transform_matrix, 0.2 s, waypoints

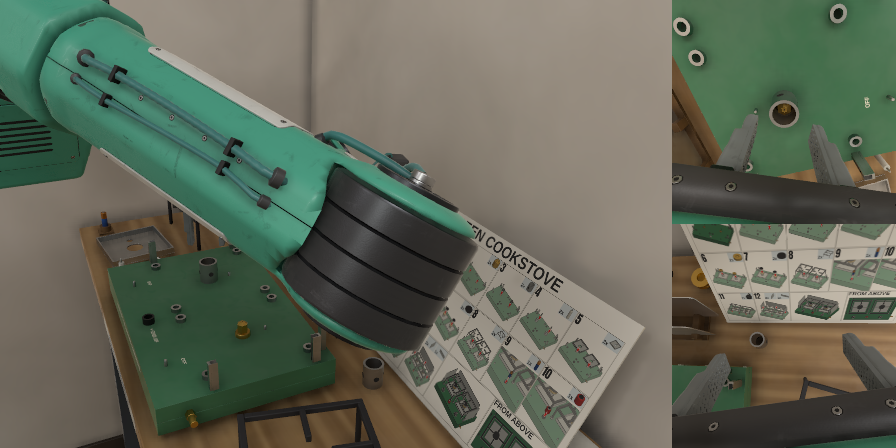R 480 -253 276, 54 7 -84, 13 -99 0, 110. L 363 195 155, 0 -1 -100, -88 48 0, 50. Base. Camera 32 -901 717, 45 79 -42, 87 -48 3
right matrix: 0.831 0.132 0.541 0.480 0.110 -0.991 0.072 -0.253 0.546 0.000 -0.838 0.276; gripper: 0.110
left matrix: -0.480 -0.877 -0.002 0.363 -0.877 0.480 -0.009 0.195 0.009 -0.002 -1.000 0.155; gripper: 0.050
base: 0.000 0.000 0.000

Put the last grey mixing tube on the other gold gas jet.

left matrix: -0.424 -0.906 -0.005 0.359 -0.905 0.424 -0.037 0.190 0.036 -0.011 -0.999 0.155
